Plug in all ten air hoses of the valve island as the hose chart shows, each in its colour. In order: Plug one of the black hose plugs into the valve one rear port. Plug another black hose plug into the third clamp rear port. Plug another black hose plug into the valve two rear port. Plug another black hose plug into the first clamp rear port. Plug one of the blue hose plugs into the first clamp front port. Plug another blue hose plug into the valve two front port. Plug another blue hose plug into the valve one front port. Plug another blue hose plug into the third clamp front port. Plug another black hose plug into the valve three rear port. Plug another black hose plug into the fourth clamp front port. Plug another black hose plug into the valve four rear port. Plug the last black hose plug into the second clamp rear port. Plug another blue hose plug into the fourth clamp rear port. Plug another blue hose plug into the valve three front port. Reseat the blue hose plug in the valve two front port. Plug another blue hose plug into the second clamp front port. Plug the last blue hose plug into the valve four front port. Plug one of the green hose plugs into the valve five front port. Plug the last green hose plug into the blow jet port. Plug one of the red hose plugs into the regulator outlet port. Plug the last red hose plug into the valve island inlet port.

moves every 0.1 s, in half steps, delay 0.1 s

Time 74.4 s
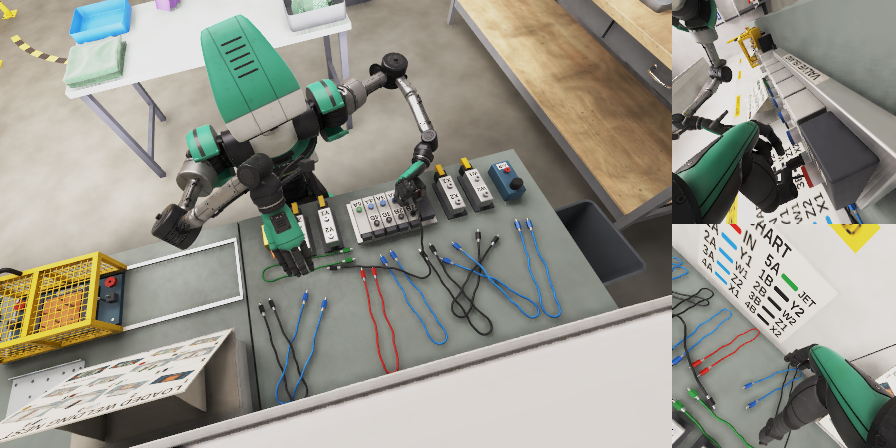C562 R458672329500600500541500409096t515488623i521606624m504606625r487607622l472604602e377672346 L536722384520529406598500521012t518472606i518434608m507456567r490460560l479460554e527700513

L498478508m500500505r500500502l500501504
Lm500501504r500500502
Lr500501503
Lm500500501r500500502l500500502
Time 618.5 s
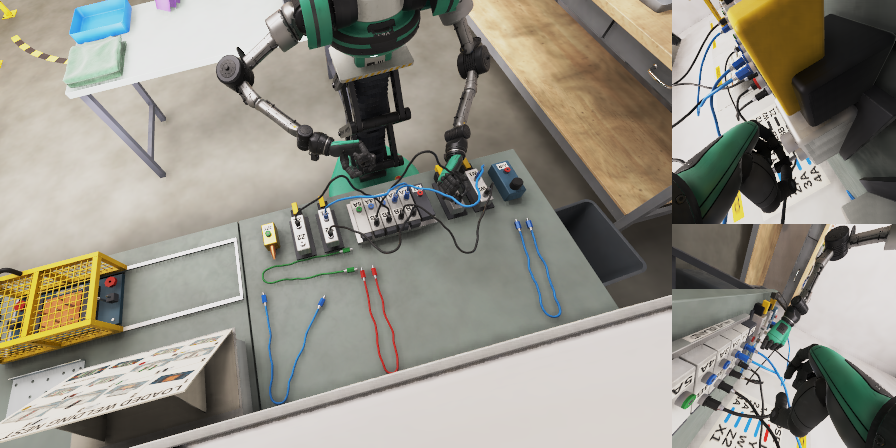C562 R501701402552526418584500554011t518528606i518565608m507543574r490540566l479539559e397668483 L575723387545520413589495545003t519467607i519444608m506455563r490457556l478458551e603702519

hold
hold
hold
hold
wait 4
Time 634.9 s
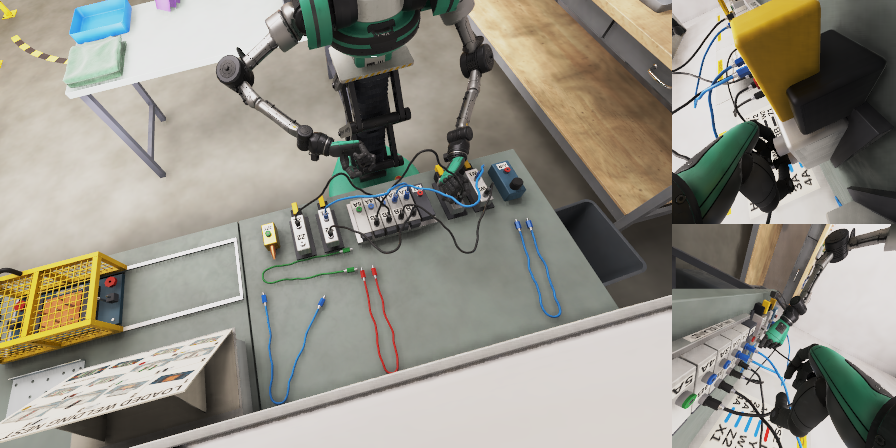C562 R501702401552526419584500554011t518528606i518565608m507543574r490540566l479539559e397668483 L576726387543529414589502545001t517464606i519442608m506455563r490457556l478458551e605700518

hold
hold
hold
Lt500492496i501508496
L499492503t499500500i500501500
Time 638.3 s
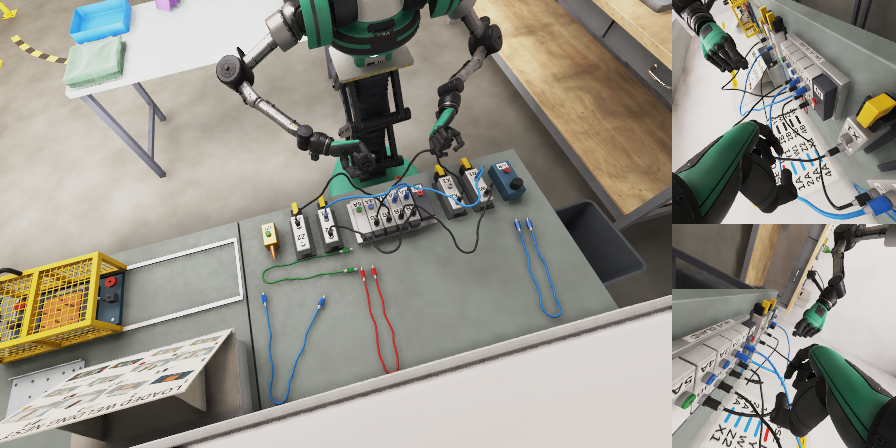C562 R501702402552526418584500554011t518528606i518565608m507543574r490540566l479539559e397668483 L568702416543526414589500545012t517472606i517434608m506457574r490460565l479460559e615696537

R499498503 L516432506498504501500
R499496503 L523416508498506501500
R499496503 L528406509500506500500
R499496503 L531404510500506500500
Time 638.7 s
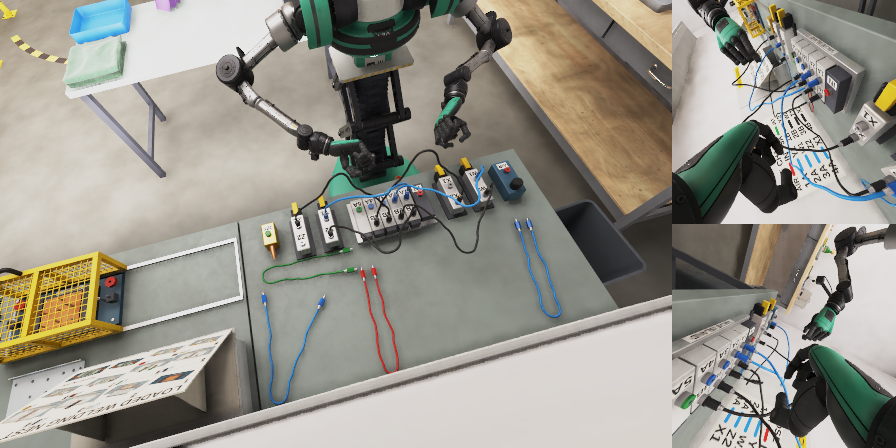C562 R501701402552526418584500554011t518528606i518565608m507543574r490540566l479539559e396668483 L571688417540525412591500542012t517472606i517434608m506457574r490460565l479460559e624686535

R499498506 L534404510500506500500
R499498506 L538406510500506500500
L543408509500508500500
R501498504 L546412507500508500500
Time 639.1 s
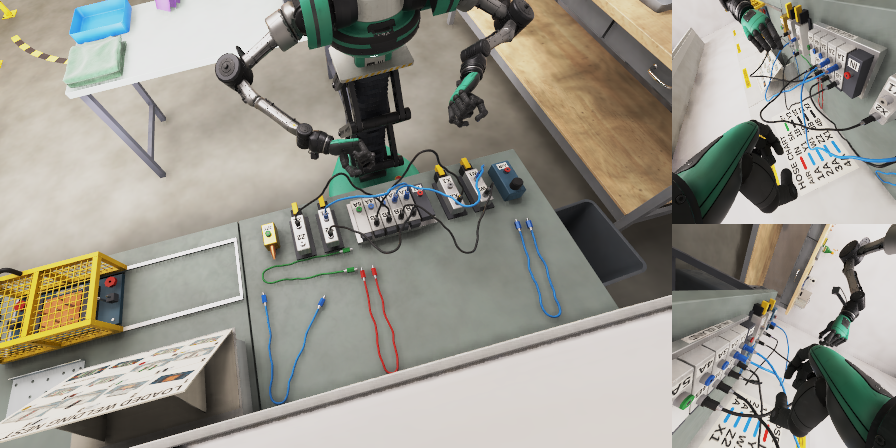C562 R500701403552525418584500554011t518528606i518565608m507543574r490540566l479539559e396667484 L578669419537526411592500538012t517472606i517434608m506457574r490460565l479460559e634669536

R501496504 L550414502500510500500
R498496504 L553416500501510502500
R498496504500498500500 L558418499501510502500
L559422498500510500500
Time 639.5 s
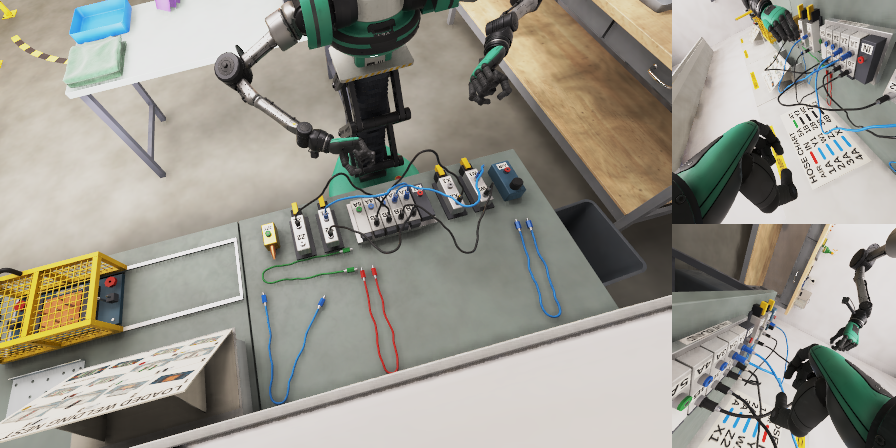C562 R500700404552526419584500554011t518528606i518565608m507543574r490540566l479539559e396666484 L588652420531526408595500532012t517472606i517434608m506457574r490460565l479460559e639651542

R499498503 L555430496500508500500
L548444496498506501500
R501498502 L537460497501506502500
L525474497
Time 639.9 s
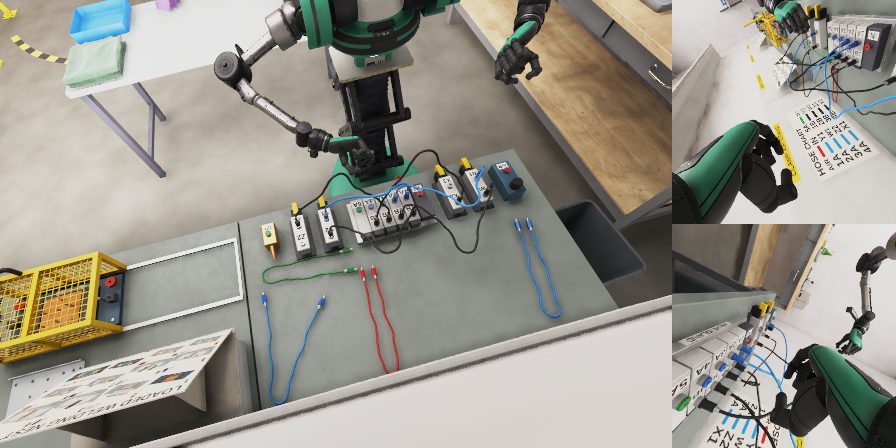C562 R500700404553525419584500555011t518528606i518565608m507543574r490540566l479539559e395666484 L599639419526525407596500527012t517472606i517434608m506457574r490460565l479460559e639645545

L510486498500502500500
hold
L500500500
hold
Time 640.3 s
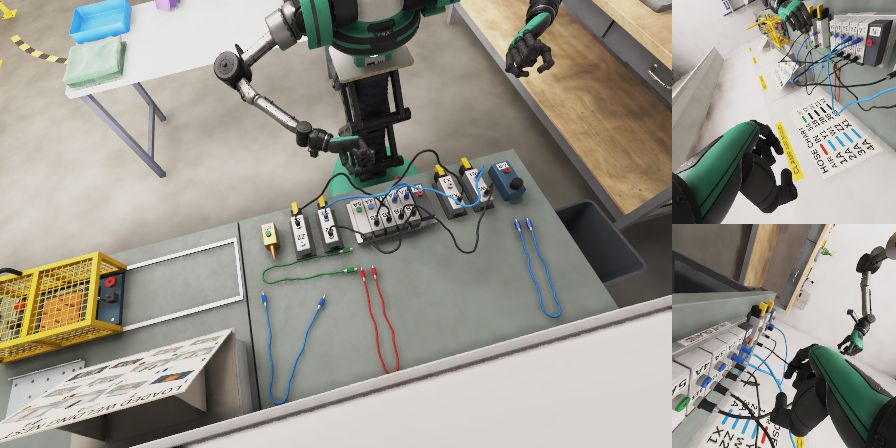C562 R500700404553526419584500554011t518528606i518565608m507543574r490540566l479539559e395666484 L601636419525526407597500526012t517472606i517434608m506457574r490460565l479460559e639645544

hold
B500499500
B500495500
R498500501 B500489500
B500482500
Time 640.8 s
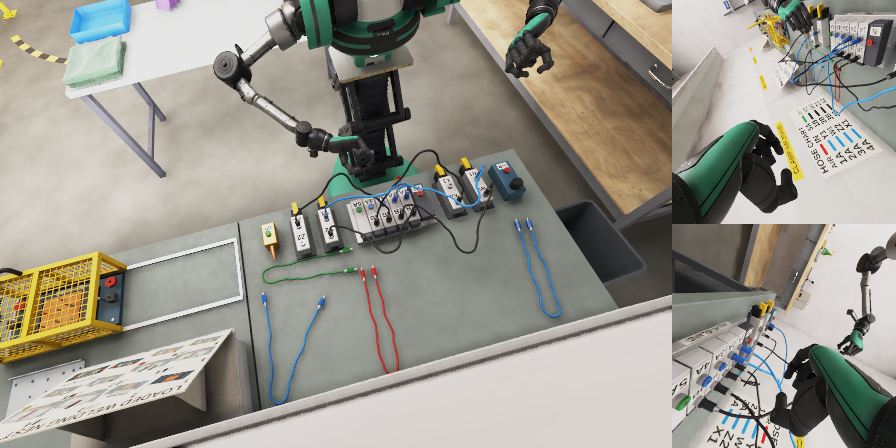C562 R499700404553526419584500554011t518528606i518565608m507543574r490540566l479539559e393666484 L600637418525526407597501526012t517472606i517434608m506457574r490460565l479460559e637645544

R494500499500500500500 B500476500
R494500499 B500470500
B500465500
B500460500
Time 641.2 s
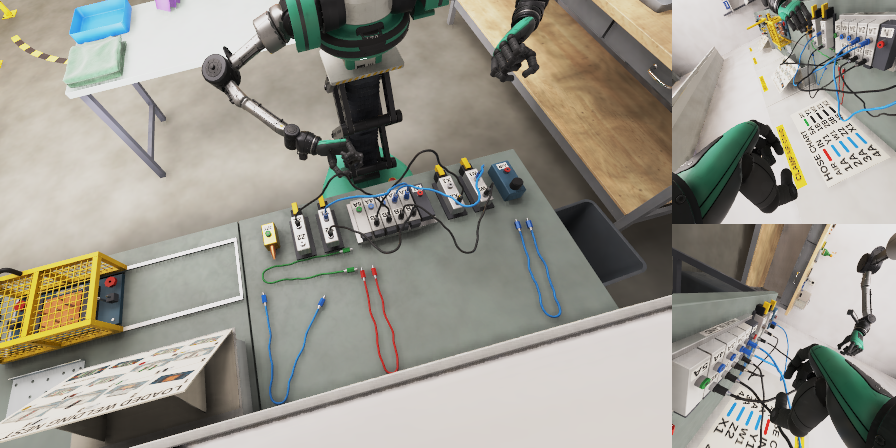C562 R488700401553526419584500554011t518528606i518565608m507543574r490540566l479539559e382666481 L588637415525526407597500526012t517472606i517434608m506457574r490460565l479460559e626645541

B500455500
L497498499 B500450500
B500446499
B500443499
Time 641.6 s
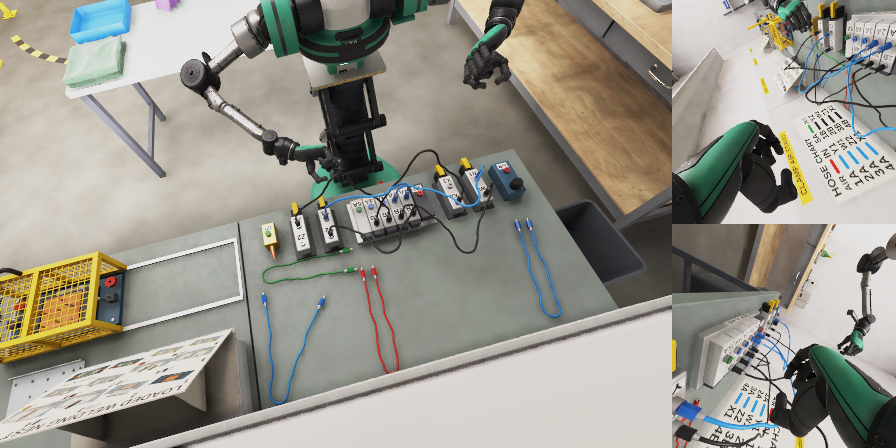C562 R469700396552526419584500554011t518528606i518565608m507543574r490540566l479539559e364666476 L570637410525526407597500525012t517472606i517434608m506457574r490460565l479460559e608645536

B500440500
B500438500
B500436500
B500434500
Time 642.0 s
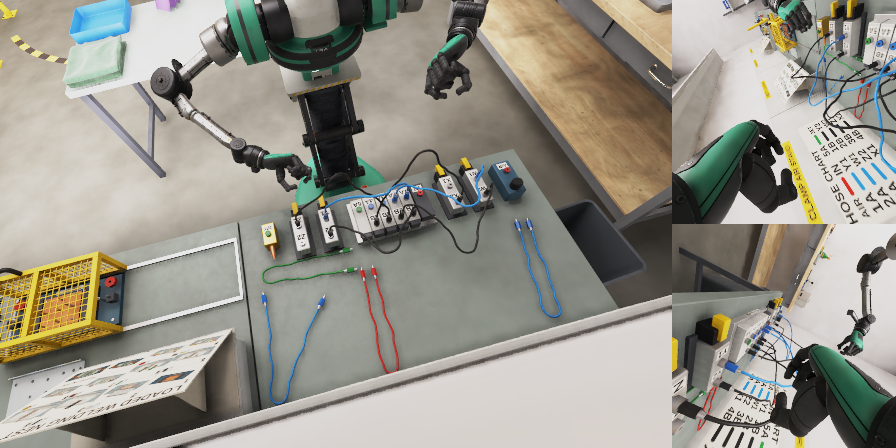C562 R445700390552526419584500554011t518528606i518565608m507543574r490540566l479539559e340666470 L546637404524526407597500525012t517472606i517434608m506457574r490460565l479460559e584645529

B500433500
B500434499
B500435500
B500436500
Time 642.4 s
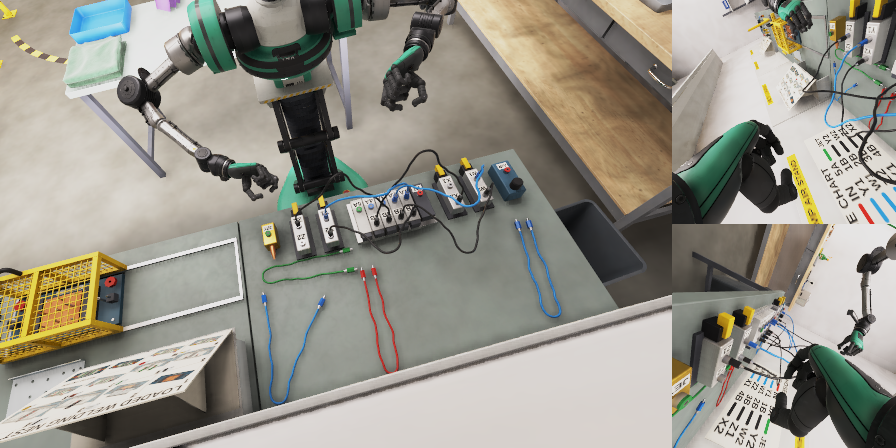C562 R419700383552526419584500554011t518528606i518565608m507543574r490540566l479539559e314666463 L519636397524526407597500525012t517472606i517434608m506457574r490460565l479460559e558645522

B500438500
B500440499
B500443500
B500446500
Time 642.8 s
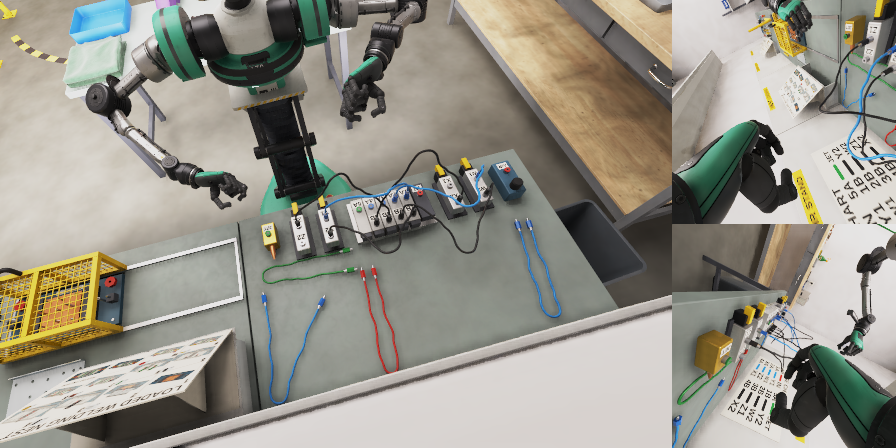C562 R395700377552526419584500554011t518528606i518565608m507543574r490540566l479539559e291666457 L496636391524526407597500525012t517472606i517434608m506457574r490460565l479460559e535645516

B500451500
B500455500
B500460500
B500465500
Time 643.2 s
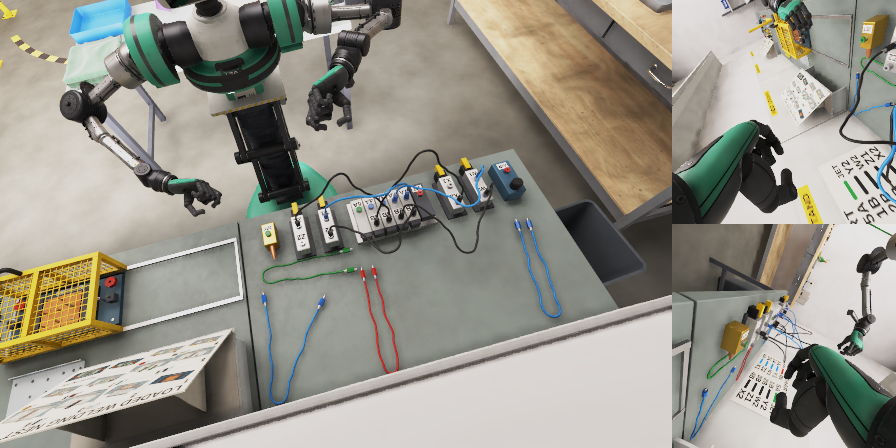C562 R377700372552526419584500554011t518528606i518565608m507543574r490540566l479539559e273666452 L478636386525526407597500525012t517472606i517434608m506457574r490460565l479460559e517645512

B500471499
B500477500
B500483500
B500489500
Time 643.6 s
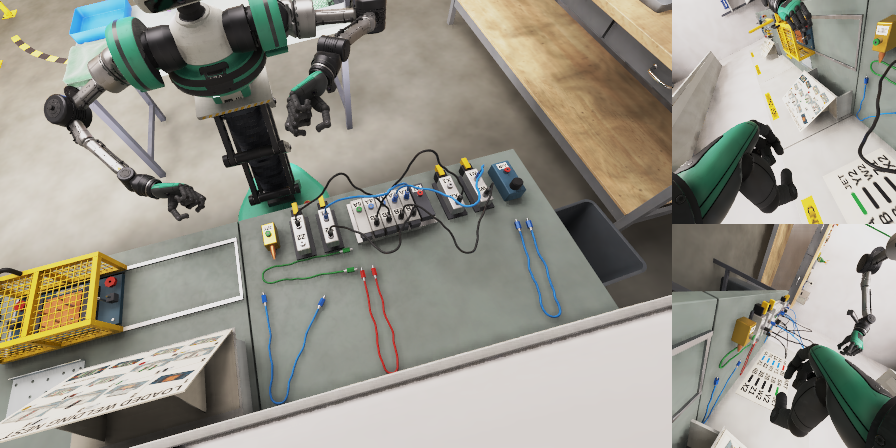C562 R367700369552526419584500554011t518528606i518565608m507543574r490540566l479539559e263666450 L468636383525526407597500525012t517472606i517434608m506457574r490460565l479460559e507645509

hold
B504497501
B511495504
B520492506
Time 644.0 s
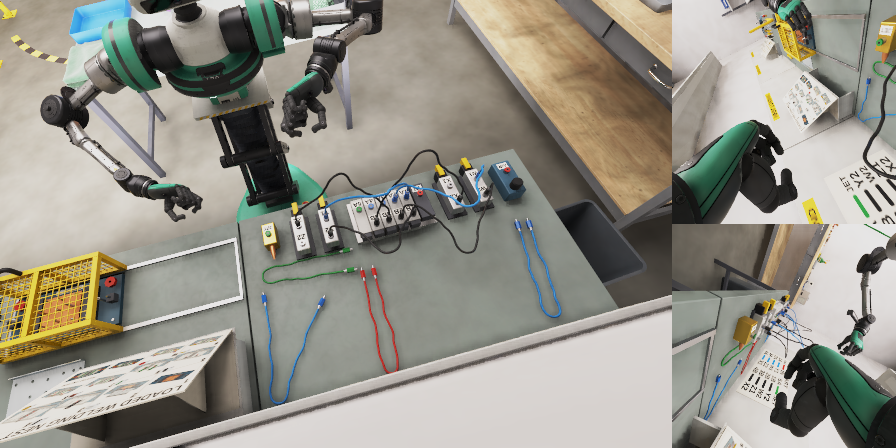C562 R367699368553525419584501555011t518528606i518565608m507543574r490540566l479539559e262666447 L468636383525525406597500526012t517472606i517434608m506457574r490460565l479460559e505645507

B528489508
B534487510
B539484512
B542484513
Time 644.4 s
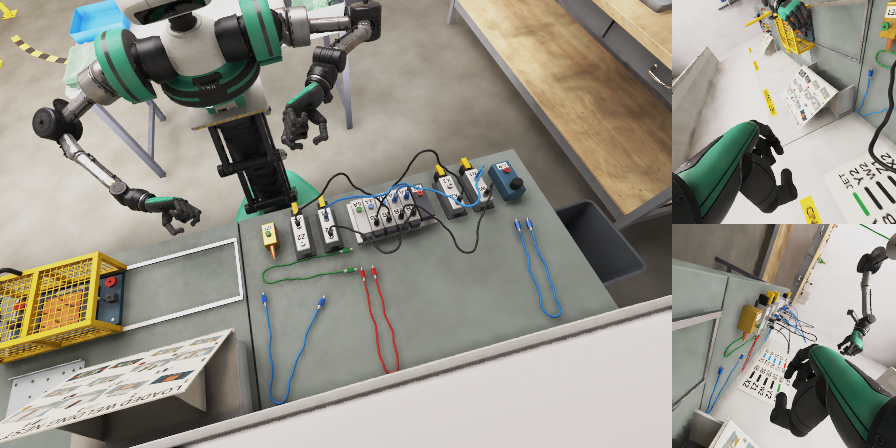C562 R368700353555526420582500557011t518528606i518565608m507543574r490540566l479539559e261666430 L468637370527526407596500528012t517472606i517434608m506457574r490460565l479460559e504645497

B544483513
B542484513
B540484512
B535486511
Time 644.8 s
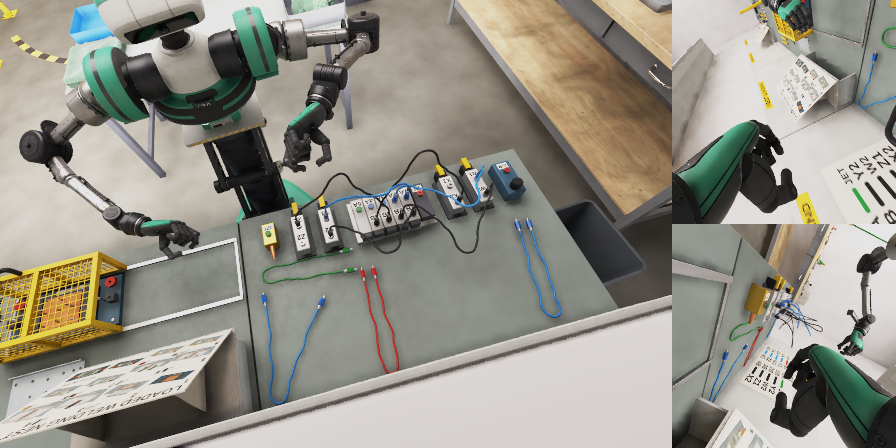C562 R371700335558526422580500560011t518528606i518565608m507543574r490540566l479539559e262666408 L471637355530526408595500532012t517472606i517434608m506457574r490460565l479460559e501645484

B529488509
B521491507
B513494504
hold
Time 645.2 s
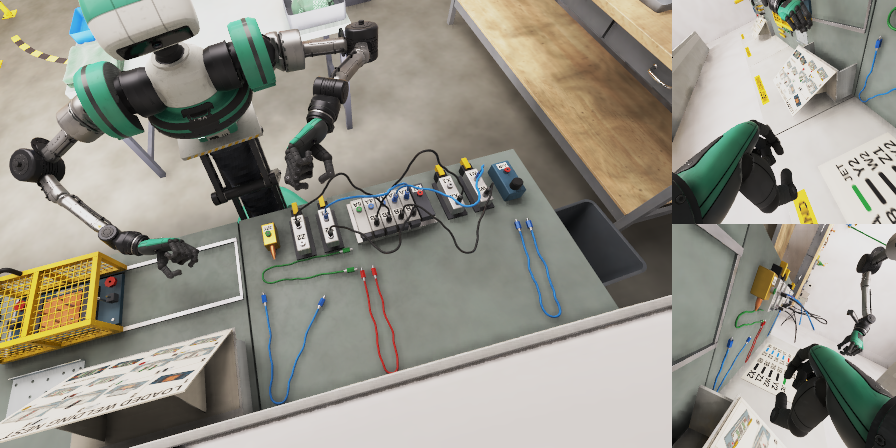C562 R373700324559526424579500561011t518528606i518565608m507543574r490540566l479539559e262666396 L473637347532526409594500534012t517472606i517434608m506457574r490460565l479460559e500645476

hold
hold
hold
hold
